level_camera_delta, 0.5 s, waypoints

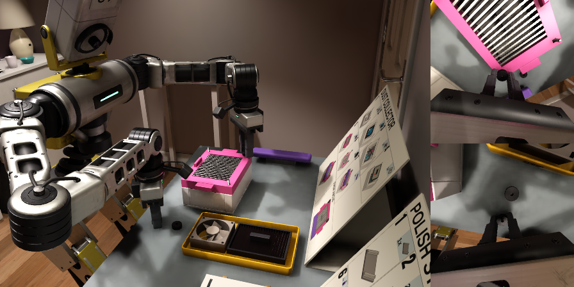R -171 537 726, 0 100 0, 15 0 -99, 22. L 62 451 904, 0 100 0, -35 0 94, 23. Base. Camera 1351, -2 43 90, 100 6 0

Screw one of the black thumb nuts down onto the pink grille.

R500500500500500500496 L500500500500590500496 B500500500
